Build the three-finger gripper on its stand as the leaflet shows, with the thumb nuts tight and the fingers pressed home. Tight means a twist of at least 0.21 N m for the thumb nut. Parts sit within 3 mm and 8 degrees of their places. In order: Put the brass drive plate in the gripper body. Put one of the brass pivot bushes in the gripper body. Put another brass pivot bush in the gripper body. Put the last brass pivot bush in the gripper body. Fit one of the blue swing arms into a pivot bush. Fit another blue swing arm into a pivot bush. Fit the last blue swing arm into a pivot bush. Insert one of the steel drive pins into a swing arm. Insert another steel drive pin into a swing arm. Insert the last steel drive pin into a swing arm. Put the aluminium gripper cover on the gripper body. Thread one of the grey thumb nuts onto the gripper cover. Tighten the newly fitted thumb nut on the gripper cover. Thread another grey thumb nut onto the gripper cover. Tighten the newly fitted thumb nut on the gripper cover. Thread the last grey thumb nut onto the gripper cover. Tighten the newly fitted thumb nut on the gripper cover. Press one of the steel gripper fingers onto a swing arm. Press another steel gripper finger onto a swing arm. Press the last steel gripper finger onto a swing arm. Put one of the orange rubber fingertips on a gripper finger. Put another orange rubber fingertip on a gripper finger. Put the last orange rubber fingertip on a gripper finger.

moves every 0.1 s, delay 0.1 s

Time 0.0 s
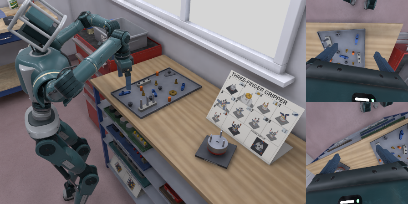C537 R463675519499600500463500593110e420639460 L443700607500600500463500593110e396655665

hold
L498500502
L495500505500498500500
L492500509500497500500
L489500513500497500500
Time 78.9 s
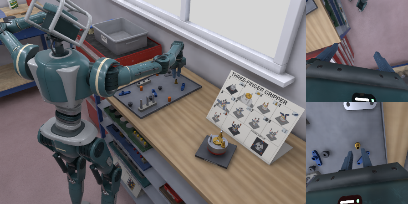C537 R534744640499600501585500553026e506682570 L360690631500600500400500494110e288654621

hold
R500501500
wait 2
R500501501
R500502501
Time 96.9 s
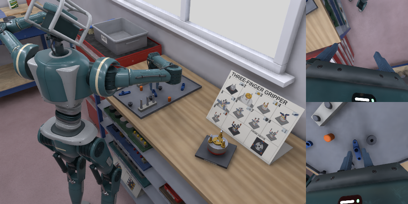C537 R497748614499600502596500530030e520681543 L360690632500600500400500494110e288654621

R497507502
R498507502
R499507501
R500505500
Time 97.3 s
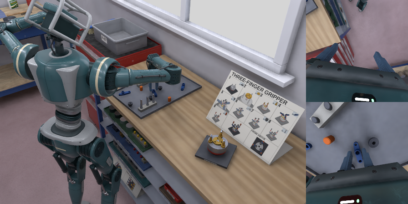C537 R497751615499600502596500530030e519682544 L360690632500600500400500494110e288654621

R500503500
hold
R500501500
R500500500500500500470
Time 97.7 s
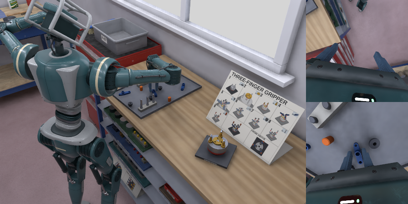C537 R496752615499600501595500530030e519683544 L360690632500600500400500494110e288654621

hold
hold
R500500500
hold
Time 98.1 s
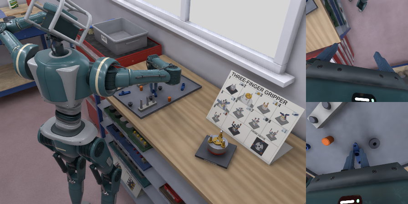C537 R496752615499600501595500530017e519683544 L360690632500600500400500494110e288654621

hold
R500497500
R501492500
R501485499
R500479498
R499470499
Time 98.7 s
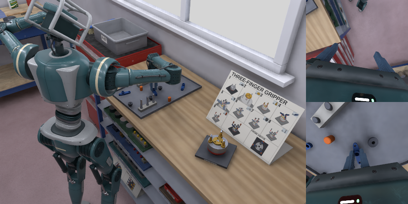C537 R497749614499600502596500530017e520681544 L360690632500600500400500494110e288654621

R500462499
R502458496
R505458490
R512465480
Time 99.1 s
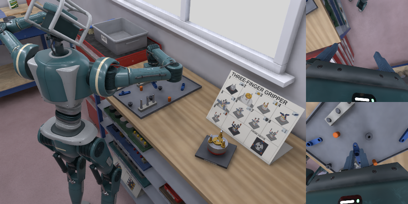C537 R497735614499600502595500530017e521676542 L360690632500600500400500494110e288654621

R519474470500501500500
R521485463500502500500
R522493460499502500500
R523497461
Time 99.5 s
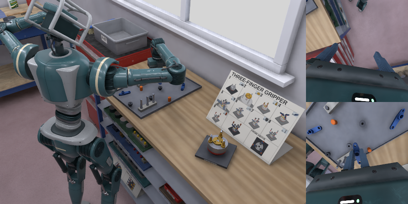C537 R504721601499600502596500528017e523672528 L360690632500600500400500494110e288654621

R524497461499501500500
R525497461
R524497461500501500500
R524498461500502500500
